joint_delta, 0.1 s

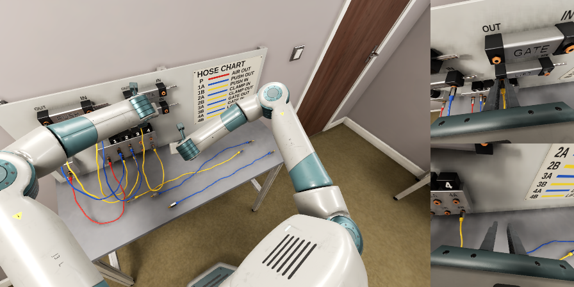R joints 109 19 -120 111 -126 77 -63, 706 -108 130, 68 -20 -70, -27 -96 0, 27. L joints 118 18 -112 91 -106 64 -101, 787 53 288, 68 0 -73, -1 -100 0, 14. Torso joints 681. Base. Camera 112 124 868, 53 -38 -75, -52 -85 6

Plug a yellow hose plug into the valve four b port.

R498500499496500497498500 L495499498493484491503486 B500500500
